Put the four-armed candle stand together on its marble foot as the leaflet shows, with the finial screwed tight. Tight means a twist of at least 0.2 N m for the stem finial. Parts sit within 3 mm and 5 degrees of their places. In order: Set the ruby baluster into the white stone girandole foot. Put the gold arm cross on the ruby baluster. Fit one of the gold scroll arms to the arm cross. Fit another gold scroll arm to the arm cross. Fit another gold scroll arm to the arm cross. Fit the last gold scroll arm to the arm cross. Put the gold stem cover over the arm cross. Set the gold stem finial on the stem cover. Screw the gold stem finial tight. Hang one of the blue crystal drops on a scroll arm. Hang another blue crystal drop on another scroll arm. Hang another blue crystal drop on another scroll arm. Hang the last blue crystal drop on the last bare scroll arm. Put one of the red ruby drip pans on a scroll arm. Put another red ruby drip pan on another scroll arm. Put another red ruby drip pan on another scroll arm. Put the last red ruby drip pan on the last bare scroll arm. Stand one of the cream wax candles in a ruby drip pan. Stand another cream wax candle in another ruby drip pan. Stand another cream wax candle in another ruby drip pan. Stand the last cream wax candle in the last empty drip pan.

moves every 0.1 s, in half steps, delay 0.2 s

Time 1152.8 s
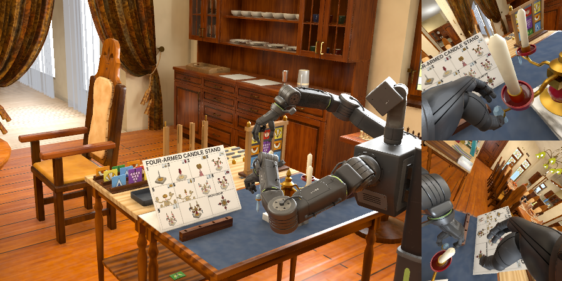C516 R556631726500600500401500486034t512516605i520563606m506563606r492534555l482533550e646604762 L552681709521596517562500421035t513484604i520436605m505436605r492466555l482467550e562659611

hold
R524500520500502500500e518496521 L504486498
R547504543500504500500e542494547 L504470498e495482502
R576506569500508500500e569496572 L504436498e485460506
R598510584500510500500e589500583 L504402500e480442513
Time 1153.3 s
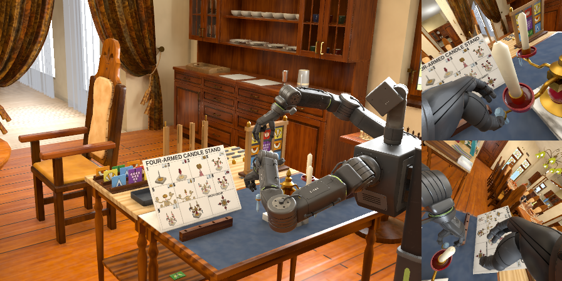C516 R557631728500600500401500486034t512516605i520563606m506563606r492534555l482533550e646604763 L551679709521596517562500421036t513485604i520436605m505436605r492466555l482467550e562658611

R610510591500510500500e601506585 L504374500e476432519
R613512592499510498500e607510580 L505362498e476430526
R613512592499510498500e612514571 L505368496e482434528
R613514592499512498500 L503386497e484438522
R612512591499512498500 L503424497e490452517
